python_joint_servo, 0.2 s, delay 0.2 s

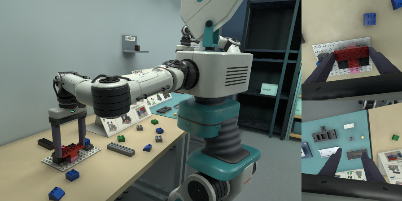R joints 125 50 -98 98 -65 105 -131, 429 -261 292, 0 0 -100, 0 100 0, 57. L joints 104 110 -105 112 85 -90 23, 267 544 58, 0 1 -100, -34 94 1, 95. Torso joints 300. Base. Camera -449 770 438, 73 -63 -25, -64 -76 4
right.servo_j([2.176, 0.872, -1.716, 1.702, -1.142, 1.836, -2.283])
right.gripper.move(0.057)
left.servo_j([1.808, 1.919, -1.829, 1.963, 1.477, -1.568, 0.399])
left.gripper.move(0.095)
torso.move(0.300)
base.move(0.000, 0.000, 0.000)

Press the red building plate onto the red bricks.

right.servo_j([2.178, 0.870, -1.715, 1.700, -1.141, 1.837, -2.283])
left.servo_j([1.805, 1.917, -1.826, 1.966, 1.478, -1.567, 0.404])
left.gripper.move(0.109)
